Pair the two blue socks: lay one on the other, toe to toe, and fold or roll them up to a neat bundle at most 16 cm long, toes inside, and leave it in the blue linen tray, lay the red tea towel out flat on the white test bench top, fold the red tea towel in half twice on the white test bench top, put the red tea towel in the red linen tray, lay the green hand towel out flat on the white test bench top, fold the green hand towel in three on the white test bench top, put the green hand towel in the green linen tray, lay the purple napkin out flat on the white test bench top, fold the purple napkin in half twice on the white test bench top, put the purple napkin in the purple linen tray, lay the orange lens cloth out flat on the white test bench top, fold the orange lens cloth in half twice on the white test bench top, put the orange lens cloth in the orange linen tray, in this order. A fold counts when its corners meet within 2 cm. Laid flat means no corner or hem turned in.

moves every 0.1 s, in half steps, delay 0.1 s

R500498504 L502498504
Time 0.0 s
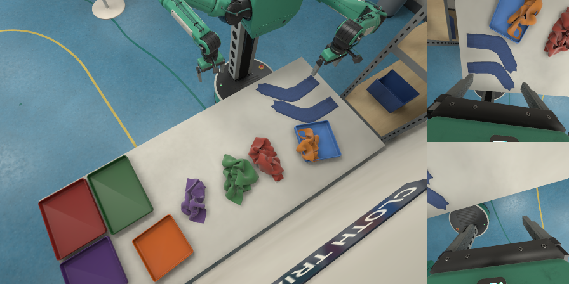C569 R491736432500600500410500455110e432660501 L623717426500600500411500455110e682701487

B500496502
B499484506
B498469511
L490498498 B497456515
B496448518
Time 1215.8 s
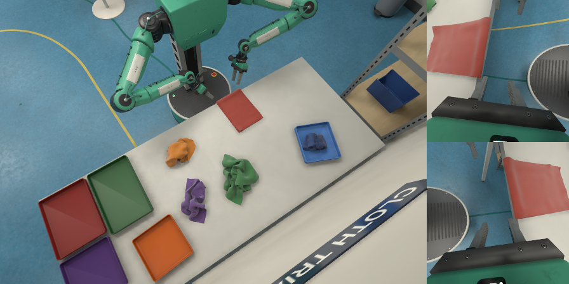C569 R489802444561578491548454425046e387731393 L528802468483578440453547575046e618726532

R504502498472500482500e496540512 L502502496472500484500
R502502496472500482504e498538512 L502502496472500482504
R502502496472500482500e496540514 L502502498472500482500e490552518
R502500496474502482500 L502500498472500484500e490558530
R504500496472500482500 L504500496472500484500e488552528
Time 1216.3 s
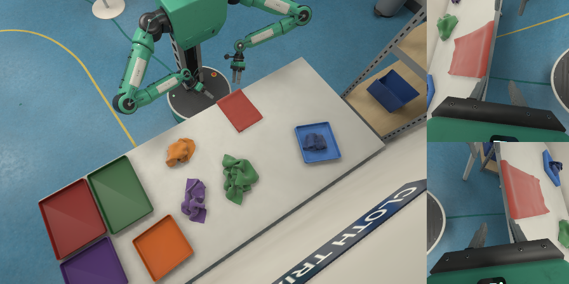C569 R490803442573563473538430440050e385742396 L529803467493562422462571560050e616740537

R504502498472500484504 L504502496474500482504e488544518
R502502496472500484500 L502502496472500482500e486538508
R500502496472500482500 L502502496472500482500e486536508
R502502496474500482500 L502500496472500484500e486540520
R502500496474500482504 L502500496472500484504e484544530
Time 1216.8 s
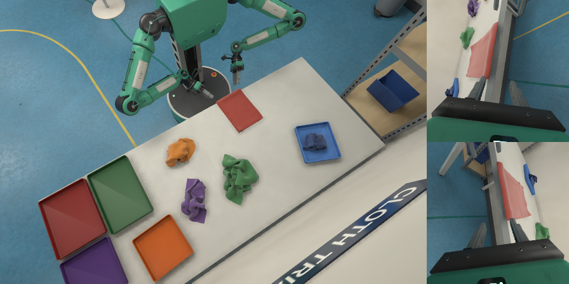C569 R491803441581542460526412460054e385752400 L530803465502541409475588540054e613751541

R502500496472500482500 L504502496472500482500e484540522
R504502496474500484500 L504502494474500484500
R516512488482502488500 L502510480484500490500
R530518480 L504518466
R542512472 L508512452498500500500
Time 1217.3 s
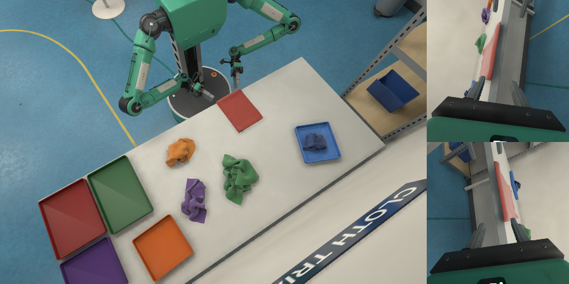C569 R495806438585524453514404477058e388758403 L531806461505524403486596523058e609758542

R544502466500500500505e532490486 L512502446500500500505e498492464
R538498472 L508498452e498490466
R528500480 L506498466500500500497e498494476
R514500492500500500497 L502500484
hold
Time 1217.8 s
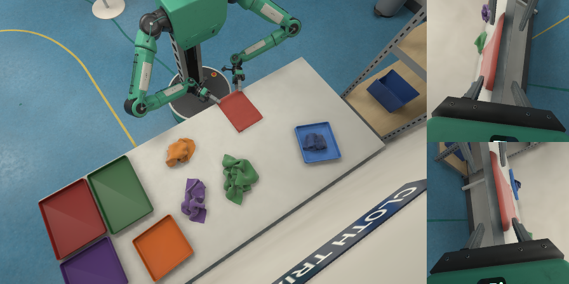C569 R504807432585524453514404477060e394757400 L533807450505524403486596523063e609757536

hold
hold
hold
R500498500
hold
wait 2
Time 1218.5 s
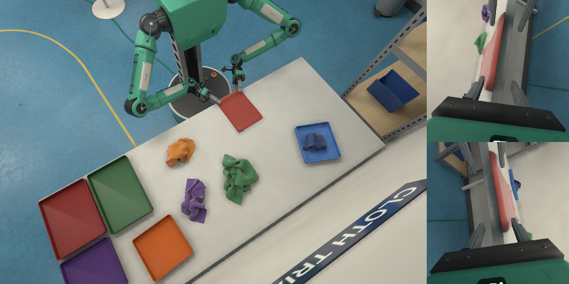C569 R504806431585524453514404477060e394757400 L533807450505524403486596523060e609757536

R498504502500500500503 L500502500500500500503
R498508502500500500496 L500508500500500500496
R498508502 L500508500
R500508502 L500506502
L500504502
R498500502
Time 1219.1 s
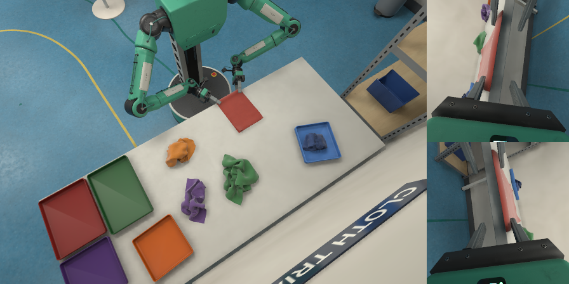C569 R504809432585524453514404477056e394758401 L533808450505524403485596523056e608758536

R494498506 L496500508
R490498512500500500496 L492500514500500500496
R490496518 L488498518
R490496518 L488498520
R492498514 L492500514
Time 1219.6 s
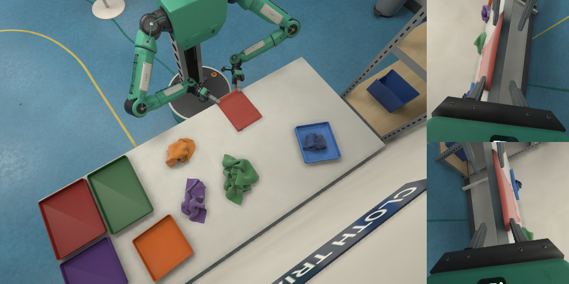C569 R502808434585524453514404477052e393759401 L532808452505523403486596522053e608759537

L496502508
hold
R500498502
hold
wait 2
R502490498500500500503 L498492500502500500497
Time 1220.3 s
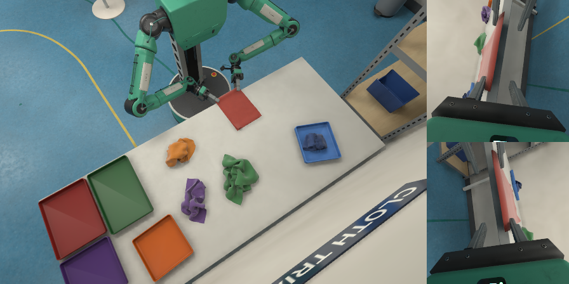C569 R501808435585524453514404477052e393760402 L531808454505523403486596522053e608759538

R504484496500500500489 L500484500502500500488
R502482498e504486492 L500482502e504488494
R498484504498500500480 L498484504
R496484506 L496486504
R496486506500500500491 L496486506500500500474
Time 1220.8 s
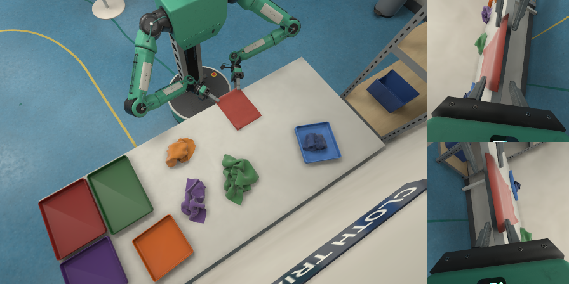C569 R502805435585524453514404477031e393758401 L531805454505524403486596523048e609758537

R496488506 L496486504
R498488504500500500492 L496488504500500500492
R498490504 L498490502
R500492502 L500492502
hold
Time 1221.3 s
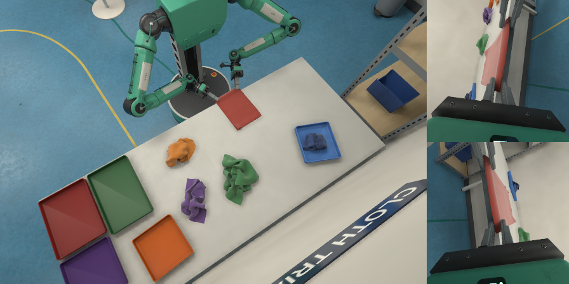C569 R501802436585524453514404477014e392757401 L531802454505524403486596523014e609757538

hold
R498498502500500500494 L498500502498500500494
R498500502
hold
hold
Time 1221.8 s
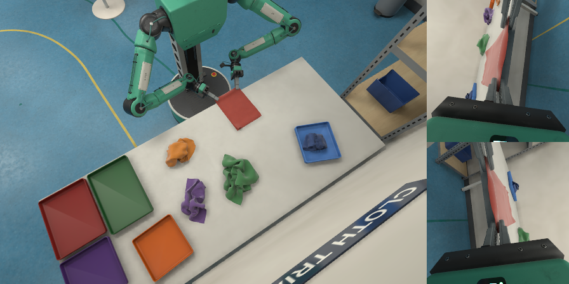C569 R501802436585524453514404477007e392757401 L530802454505524403485596523007e609757538

R500498502500500500495 L498500502500500500495
hold
L500500502
hold
R498498502 L500498502
L498496502
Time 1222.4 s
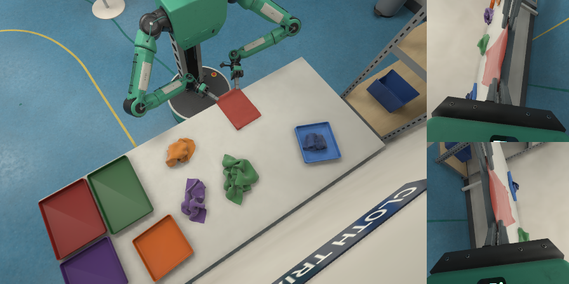C569 R501802436585524453514404477004e392757401 L530802455505523403485596522005e609757538

R500496500
R500496500
L500498500
hold
hold
R504494492504500504500 L504494492506500502500
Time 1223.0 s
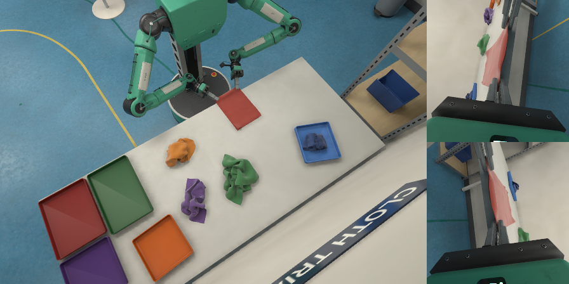C569 R501801436585524453514404477004e392757401 L530802454505524403485596523005e609757538

R510490482510500506500 L512488482512500506500
R518484470516498510500e504456478 L520482470518500510500e518456486
R526478458520500514500e508444472 L526478460520500512500e522444480
R536472440520502512500e512438470 L538470442518498512500e522438478
R544466426516504508500e514436472 L536478440520498514500e518438476
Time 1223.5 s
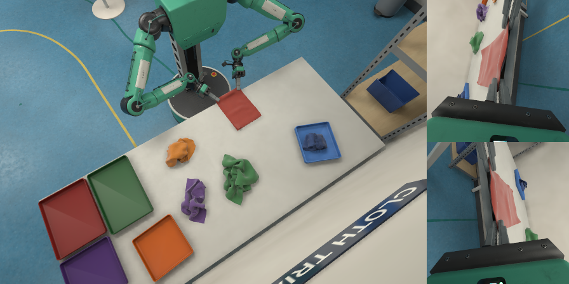C569 R502800434582540460525410463004e392749397 L533798451503537407479591536005e613749536

R528478456522500514500 L526478460524500516500
R516470472522500516500 L518470476524500514500
R510468480524500516500 L512468484524500514500
R510470482524500516500 L512470484526500516500
R510472484524500516500 L512472484526500516500
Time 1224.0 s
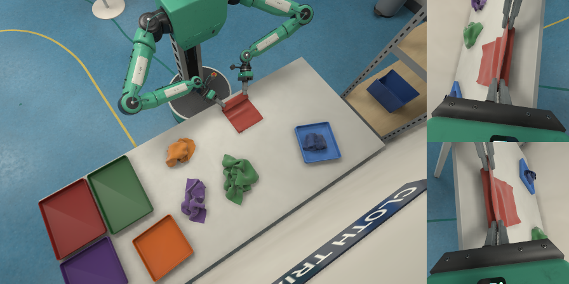C569 R510792420577555467534422447004e395732391 L540792439497555416467578553005e617732531

R510472484524500516500 L510472484524500514500
R508470484524500516500 L508472486524500514500
R508470486524500516500e518426492 L508470486526500516500
R508472486524500516500e522422494 L508470486526500516500e498454488
R508472486524500516500e512454498 L508470486524500516500e492422478
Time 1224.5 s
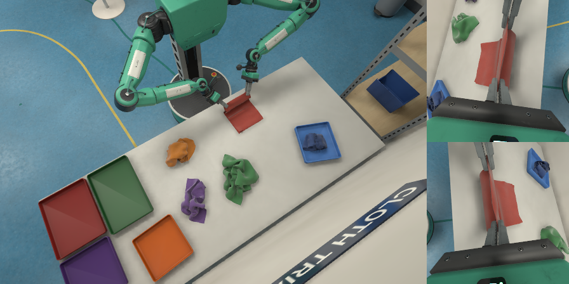C569 R514784415567573483544443431004e399710388 L543784434487573433456557570005e618713527

R508470486524500516500e522424500 L510470488524500516500e488406474
R506466488526502516500 L508464488524500514500
R506458490524502516500 L506460492524500514500
R504452494522500514500 L506452494524500514500
R502444494520500512500 L504444496522500514500
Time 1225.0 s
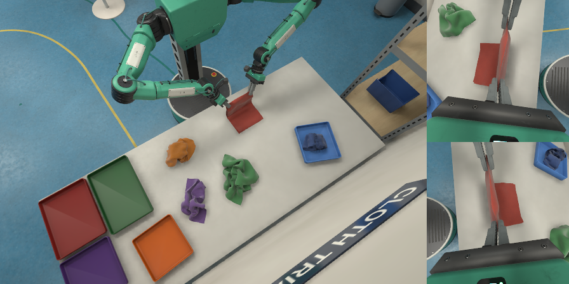C569 R516776412556582498550464421004e403695388 L546776430477582447451537579005e616695523

R502440496520500512500 L502440498520500512500
R500436500520500514500 L502438500520500512500
R500434502520500514500e504480506 L500436502522500512500
R500432502520500514500e504484504 L498434502522500512500e494484498
R500432502520500512500e506490502 L496432502520500514500e494486494
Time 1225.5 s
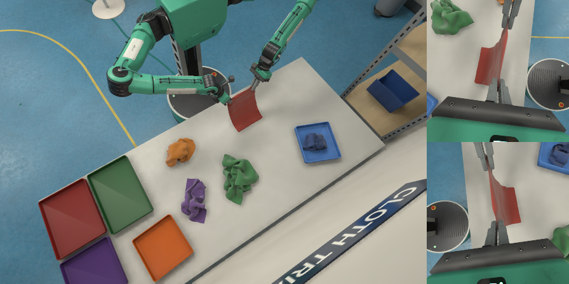C569 R517760410547587514553485416004e403685390 L546760429467587464448515584005e614686523

R496434506520500512500e506490502 L494434506520500514500e496488496
R492440512520500512500e504490502 L492438514518500512500
R484444524516500510500e500488504 L486444524516500508500
R480448534512500508500e492484506 L480448532512500506500
R474452540510500506500 L476450540510500506500
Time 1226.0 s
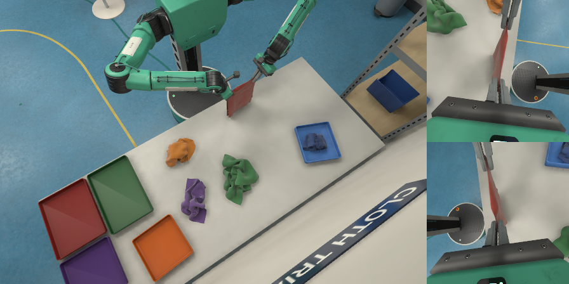C569 R515742413537588530553506416004e402680392 L544743432458588479447494585005e613680525

R472452542510500506500 L474454546510500506500
R472454544510500506500 L472456546510500508500
R472460546510500506500 L472460546510500508500
R470472548508500506500e486486506 L470470548510500506500e500486514
R466482552508498506500e486486508 L466482552510500504500e500486514
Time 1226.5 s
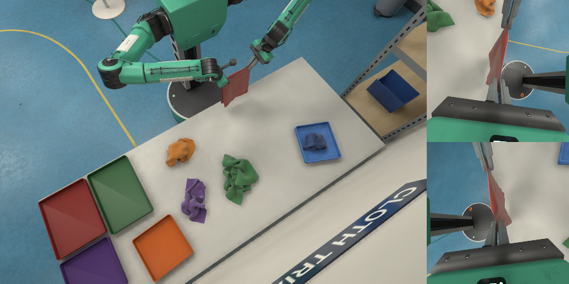C569 R508731425533587537552516416004e397677394 L537731444452587486447484583005e613677530

R464490556508498506500 L464492556508500504500e502494516
R464496556508500504500 L464496556506502504500e504500518
R470498548506500504500 L472498546506502504500e502500514
R478500534 L480500534506500504500e502502508
R488498518502500502500 L488500518
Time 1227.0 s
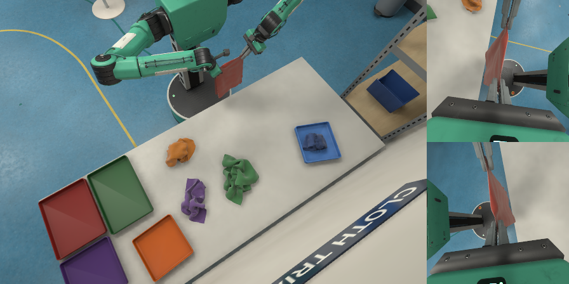C569 R499730438529586542552523418004e393675396 L529730457450586492448477582005e613676535

L496498508
hold
hold
hold
hold
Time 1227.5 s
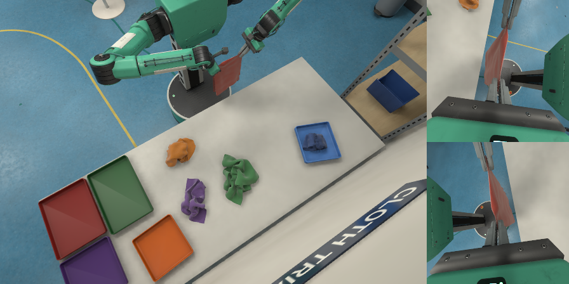C569 R499730439528586543552524418004e392675396 L528730458449586493448476582005e614676535

hold
hold
hold
hold
hold
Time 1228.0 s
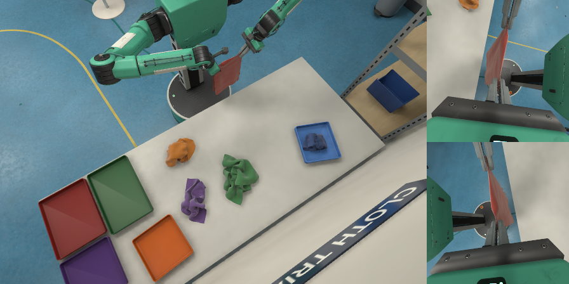C569 R499730439528586543552524418004e392675396 L528730458449586492448476582005e614676535

hold
hold
hold
hold
hold
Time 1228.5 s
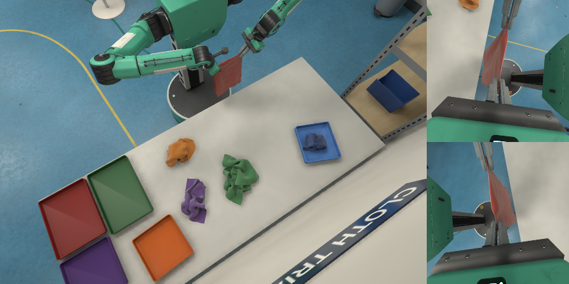C569 R499730439529586543552524418004e392675396 L528730458449586492448476582005e614676535

hold
hold
hold
hold
hold
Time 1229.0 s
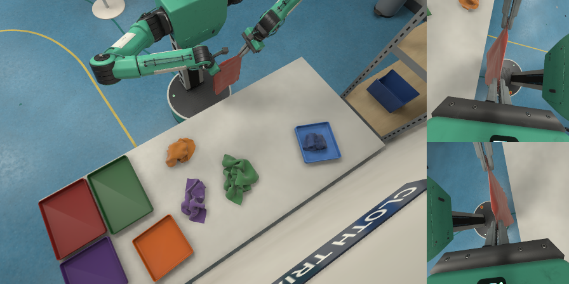C569 R499730439529586543552524418004e392675396 L528730458449586492448476582005e614676535

hold
hold
hold
hold
hold
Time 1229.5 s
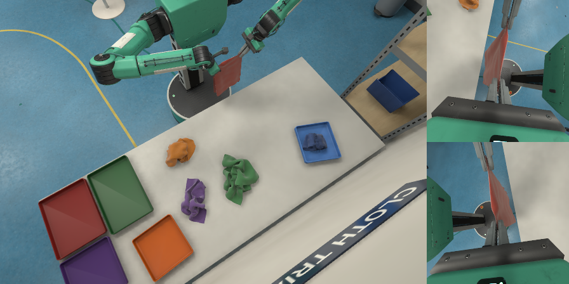C569 R499730439529586543552524418004e392675396 L528730458449586492448476582005e614676535

hold
hold
hold
hold
hold
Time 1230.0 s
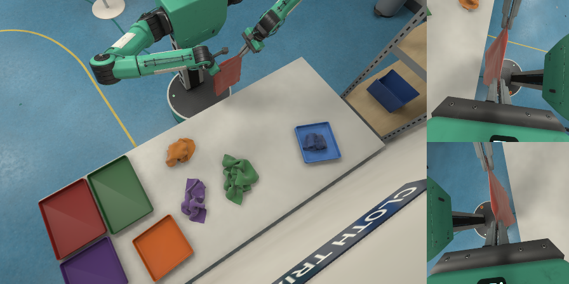C569 R499730439529586543552524418004e392675396 L528730458449586492448476582005e614676535

hold
hold
hold
hold
hold
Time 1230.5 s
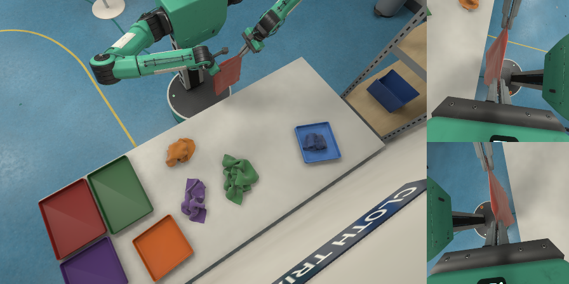C569 R499730439529586543552524418004e392675396 L528730458449586492448476582005e614676535

B500499500
B500495500
B500491500
B500486500
B500481500
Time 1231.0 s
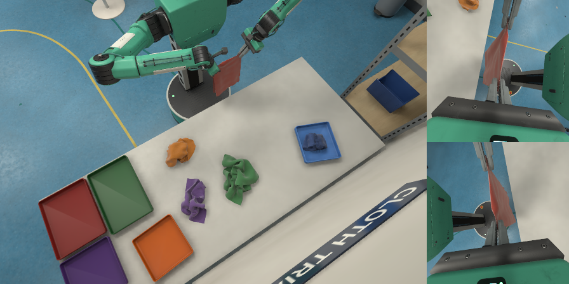C569 R497730439528586543552524418004e391675395 L527730457449586492448476582005e612676534

B500476500
B500472500
B500468500
B500464500
B500460500
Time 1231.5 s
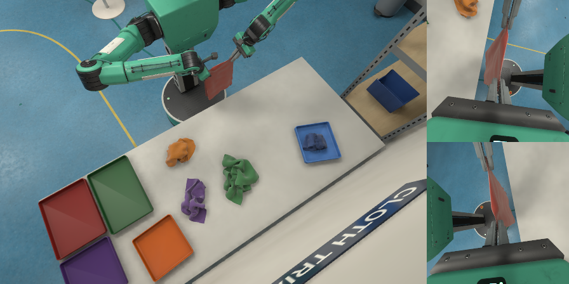C569 R486730431528586543552524418004e379675388 L515730450449586492448476582005e601676527

B500456500
B500452500
B500448499
B500444499
B500441500
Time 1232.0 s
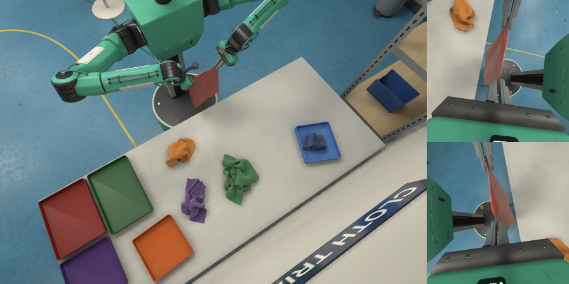C569 R463730417528586543552524418004e353675372 L492730436449586493448476582005e575676510

B501439500
B501436500
B500433500
B500431500
L496498502 B500429499
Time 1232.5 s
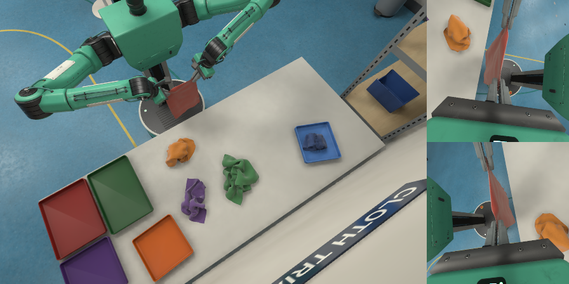C569 R434730398528586543552524418004e324675353 L464730417449586493448476582005e546676492

B500428500
B500426500
B500425500
B500424499
B500424499
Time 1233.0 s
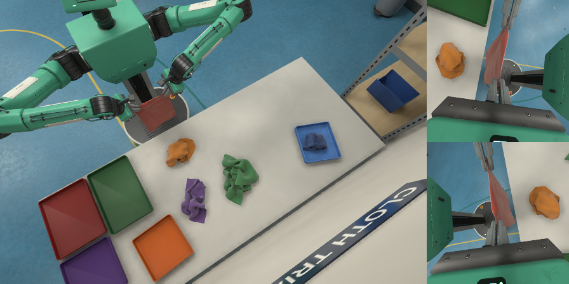C569 R401730377529586543552524418004e290675332 L430730396449586493448476582005e512676470

B500424500
B500424500
B500423500
B501424500
B501425500
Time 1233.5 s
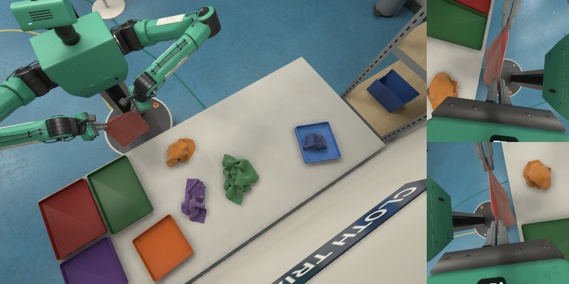C569 R369730358529586543552524418004e263675314 L399730376449586493448476582005e484676453

B500427499
B500428500
R500498504 B500430500
B500432500
B500434499
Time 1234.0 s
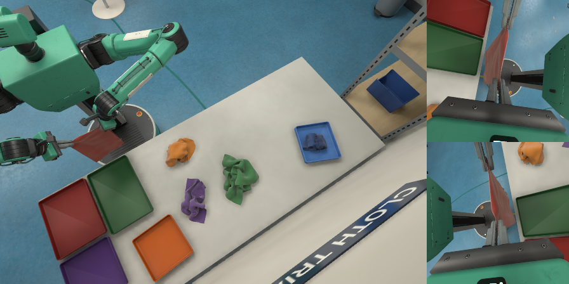C569 R333730335529586543552524418004e223675290 L362730353449586493448476582005e445676428

B500437500
B500440500
B500443500
B500446500
B500449500
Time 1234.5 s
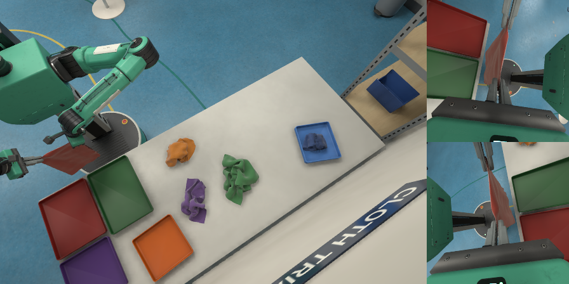C569 R307730319529586543551524418004e201675276 L337730337449586493448476582005e423676414

B500453499
B500457500
B500461500
B500465500
B500469500
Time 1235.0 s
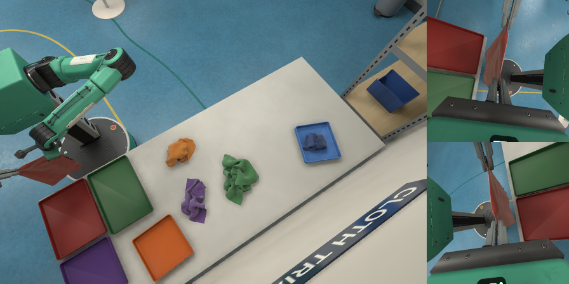C569 R285730305529586543551524418004e177675261 L314730323449586493449476582005e399676399

B500474500
B500479500
B500483500
B500487500
B500492500
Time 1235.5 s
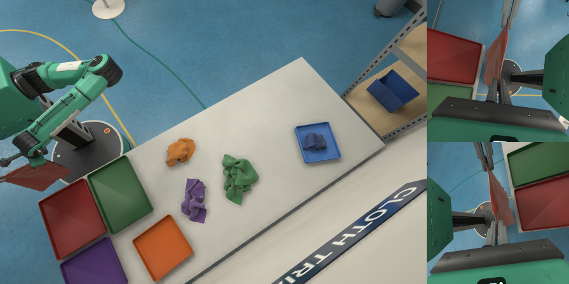C569 R275730298529586543551524418004e168675255 L304730317449586493449476582005e390676393

hold
hold
hold
hold
hold
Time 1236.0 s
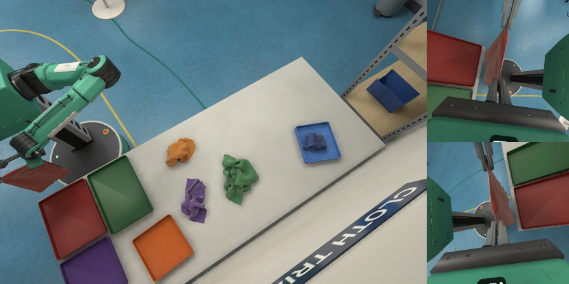C569 R274730298529586543551524418004e167675255 L303730317449586493449476582005e389676393

hold
hold
hold
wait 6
R498510504 L498510504
R498522504 L498522504
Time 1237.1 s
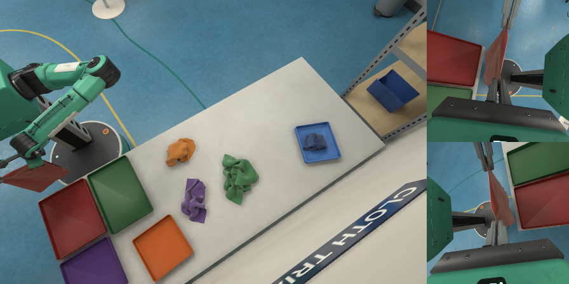C569 R274730298529586543551524418004e167675255 L303730316449586493449476582005e389676393

R500536504502500502500 L498536504502500502500
R500544504 L498544504
R498550506502500502500e510518490 L500548506502500502500e504518492
R498550506502500502500e510518492 L498550508504500502500
R498550508e512520490 L498550510
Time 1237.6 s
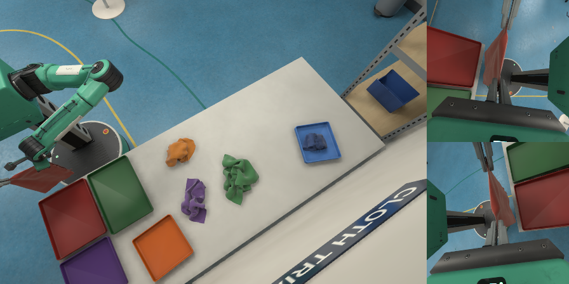C569 R274741299528585544551526418004e170680252 L303741317448585494449474582005e390681391

R498548506502500500500e512522490 L498548508
R498538506502500500500 L500538506502498500500
R498528504502500502500 L498528506
L498514504
R498502502
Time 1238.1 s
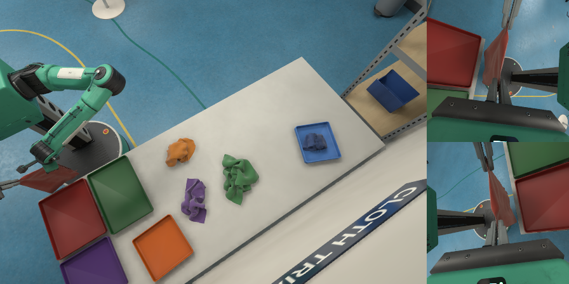C569 R274751300527585546551528419004e171684251 L303751318448585495448473581005e391684390

hold
hold
hold
hold
hold
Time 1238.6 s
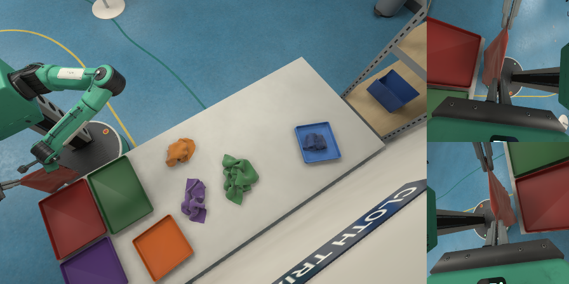C569 R274752300527585546551528419004e172684251 L303752319448585495448473581005e391685389

R498498500
hold
hold
hold
hold
hold
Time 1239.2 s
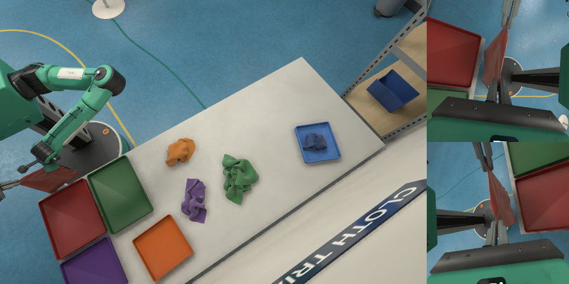C569 R274752299527585546551528419004e171684251 L303752319448585495448473581005e391685389

hold
hold
R504500494 L504500494502500502500
R510504484502500500500 L510502484
R516506472504500502500 L518506472504500502500
R520508466504500504500e520512494 L522508464504500502500
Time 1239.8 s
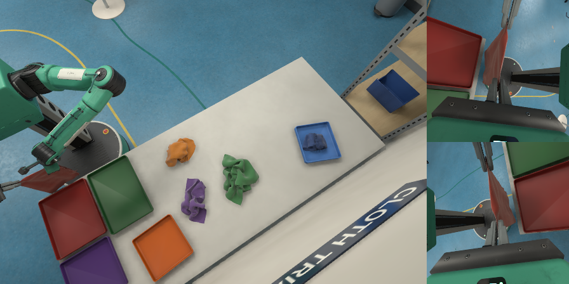C569 R275752298527585546551528419004e172685250 L304752317447585496449472581005e391686389

R522508464504500504500e524510494 L524508462504500504500e496514478
R524508464504500502500e524514492 L524506464504500504500
R522508464504500502500e524516492 L522506464504500502500
R522510462504500502500e524516492 L522510462504500502500
R522510462504500502500e526516494 L522512462504500502500
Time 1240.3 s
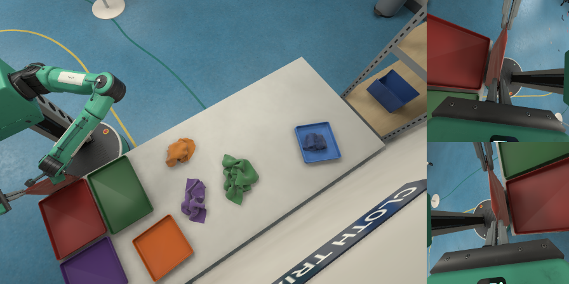C569 R282755287524583550550533420004e179689248 L311755306445583500450467580005e390689381

R524510462504500502500 L524510462504500502500
R522512464504500504500 L522512464504500502500
R522514464504500504500 L522512464504500502500
R520516466 L520516466504500502500
R520520468504502502500e528516496 L522520466504500502500e492516470
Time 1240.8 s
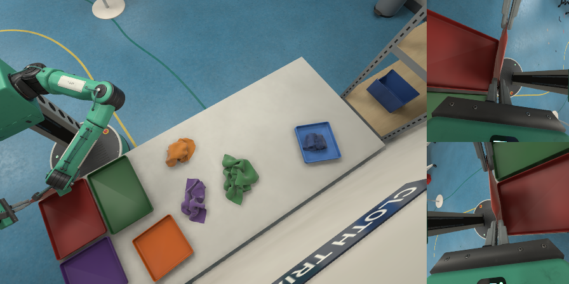C569 R288759276522582553550538422004e185694247 L317759295443582503451463579005e389694374

R520522468 L520522468502500502500e490516470
R518524468502500502500 L520524468502500502500e490520470
R518526470502500502500 L520526468504498502500
R520526470504500502500 L520526470
R518528470 L520526470502500502500
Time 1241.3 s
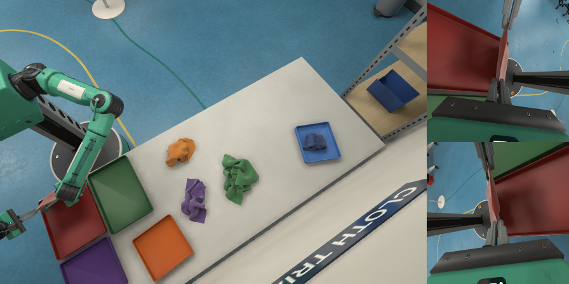C569 R293765268521581555549540423004e191697246 L322765287441581505451459577005e387698369

R518526470502500502500 L520526470504500502500
R518524468502502502500 L518524470504500502500
R518526468502500502500e538520500 L518524470e482520466
R518526468502500502500 L520526470502500502500e482520466
R520526470502500502500 L520528470
